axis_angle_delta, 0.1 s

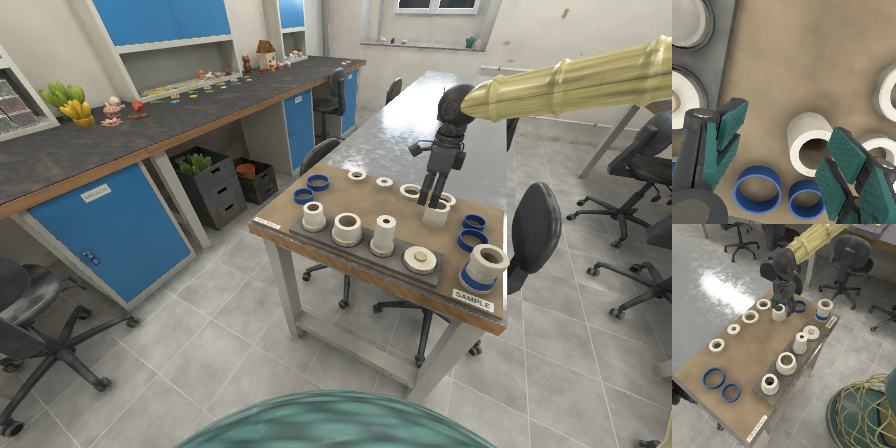R 703 -257 1006, 0 0 -100, 89 -45 0, 72. Base. Camera 134 0 1400, 74 1 -67, 2 -100 0

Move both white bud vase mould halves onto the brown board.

position: -2.9 4.0 1.1; rotation: 0.48 0.88 0.08 0.2; gripper: 6.6
base: 0.0 0.0 0.0
